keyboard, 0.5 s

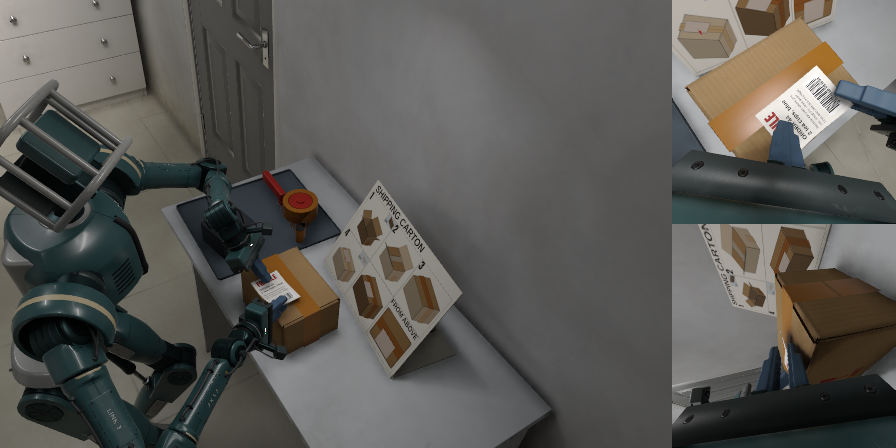R -70 1183 937, 48 24 84, -1 96 -26, 11. L -115 1187 1022, 49 86 -14, -28 0 -96, 0. Base. Camera 1327, 4 70 72, 100 -5 0

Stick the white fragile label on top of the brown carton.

R> d4 r4 s13
